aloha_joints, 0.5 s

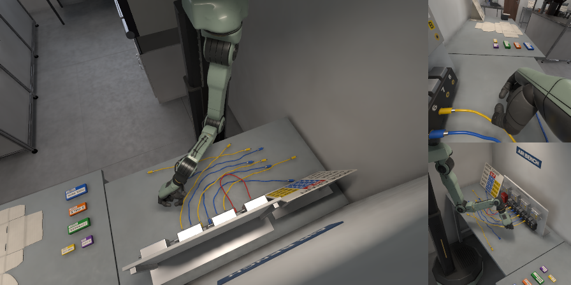R joints 42 6 109 -19 -85 77, 457 -395 946, 45 -1 -89, -36 -92 -17, 5, tips 22 39 128, 24 74 131, 8 52 89, -13 48 80. Torso joints 739. Base. Camera 731 -271 1968, -46 16 -87, 36 93 -1
[0.732, 0.111, 1.899, -0.330, -1.485, 1.336, 0.05, 0.022, 0.039, 0.128, 0.024, 0.074, 0.131, 0.008, 0.052, 0.089, -0.013, 0.048, 0.080, 0.739, 0.000, 0.000, 0.000]

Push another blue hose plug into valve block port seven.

[0.686, 0.075, 1.913, -0.552, -1.635, 1.660, 0.05, 0.022, 0.039, 0.128, 0.024, 0.075, 0.131, 0.008, 0.052, 0.089, -0.013, 0.048, 0.079, 0.739, 0.000, 0.000, 0.000]
